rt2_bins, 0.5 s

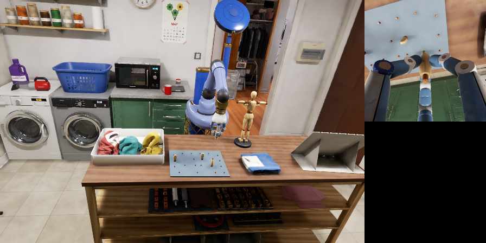R 579 -74 198, 1 -1 -100, 73 68 0, 14, tips 0 -15 146, 13 8 146, -13 8 146. Base. Camera 1718 -512 860, -88 17 -44, 15 99 7

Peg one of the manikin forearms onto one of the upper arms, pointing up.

0 107 205 172 126 129 128 254 128 128 128 128 128 128 128 128 128 128 128 128
